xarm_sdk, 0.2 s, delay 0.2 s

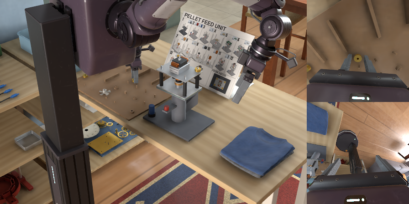R 271 -438 1209, -36 17 -92, -73 -67 16, 110. L 422 412 787, 0 0 -100, -32 -95 0, 38. Base. Camera -538 -1252 1914, 45 70 -55, 84 -55 -1
right.set_servo_cartesian([271.4, -437.8, 1208.6, 169.9, 21.6, -51.2])
right.set_gripper_position(850)
left.set_servo_cartesian([422.3, 412.4, 787.4, 180.0, 0.2, -18.5])
left.set_gripper_position(295)
base.move(0.0, 0.0, 0.0)

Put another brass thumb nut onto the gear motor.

right.set_servo_cartesian([271.0, -438.0, 1208.6, 169.9, 21.7, -51.2])
left.set_servo_cartesian([422.1, 412.5, 784.0, 180.0, 0.1, -18.4])
left.set_gripper_position(79)
base.move(0.0, -0.1, 0.0)
